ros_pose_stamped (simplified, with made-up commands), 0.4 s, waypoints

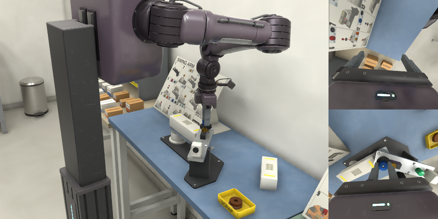R 364 -59 184, 0 0 -100, -49 -87 0, 25. L 418 447 207, -1 0 -100, -97 -24 1, 110. Base. Camera -475 -977 772, 53 75 -40, 82 -58 -1
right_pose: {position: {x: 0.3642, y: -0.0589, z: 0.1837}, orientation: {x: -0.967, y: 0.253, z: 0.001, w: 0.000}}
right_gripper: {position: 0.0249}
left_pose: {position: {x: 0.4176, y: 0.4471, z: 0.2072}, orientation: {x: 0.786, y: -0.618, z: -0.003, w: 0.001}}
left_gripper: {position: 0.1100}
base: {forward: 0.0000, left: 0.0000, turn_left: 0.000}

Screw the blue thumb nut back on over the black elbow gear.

right_pose: {position: {x: 0.3641, y: -0.0585, z: 0.1841}, orientation: {x: -0.780, y: 0.626, z: 0.000, w: -0.001}}
right_gripper: {position: 0.0000}
left_pose: {position: {x: 0.4176, y: 0.4470, z: 0.2072}, orientation: {x: 0.786, y: -0.618, z: -0.003, w: 0.001}}
base: {forward: 0.0001, left: 0.0000, turn_left: 0.000}
